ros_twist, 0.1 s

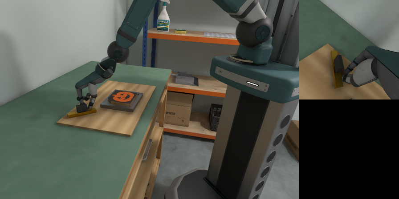R 597 -234 25, 9 13 -99, 79 -61 -1, 0, tips 15 38 124, 16 56 126, 6 44 74. Base. Camera 741 448 378, -47 -77 -42, -86 50 5

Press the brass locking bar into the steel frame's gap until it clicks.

twist: {linear: {x: -0.003, y: 0.087, z: 0.002}, angular: {x: -0.01, y: -0.01, z: 0.12}}
gripper: {position: 0.000}
thumb: {thumb_x: 0.000, thumb_y: 0.000, thumb_z: 0.000}
index: {index_x: 0.000, index_y: 0.000, index_z: 0.000}
middle: {middle_x: 0.000, middle_y: 0.000, middle_z: 0.000}
cmd_vel: {linear: {x: 0.000, y: 0.000}, angular: {z: 0.00}}
